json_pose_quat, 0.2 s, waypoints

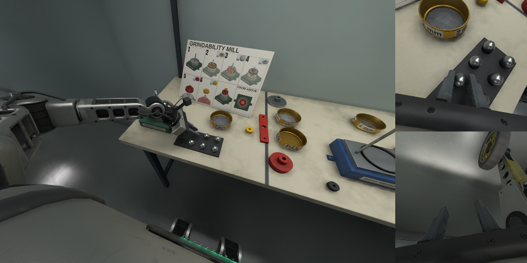R 94 -328 488, 18 11 -98, -50 87 0, 50. L 464 157 831, 33 -56 -76, -86 -52 1, 24. Base. Camera 113 25 1272, 61 21 -76, 33 -94 0
{"right": {"position": [0.094, -0.328, 0.488], "rotation": [0.101, -0.258, 0.961, 0.028], "gripper": 0.050}, "left": {"position": [0.464, 0.157, 0.831], "rotation": [0.173, 0.819, -0.459, 0.299], "gripper": 0.024}, "base": [0.000, 0.000, 0.000]}

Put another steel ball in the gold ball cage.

{"left": {"position": [0.466, 0.161, 0.855], "rotation": [0.168, 0.833, -0.427, 0.308], "gripper": 0.017}}
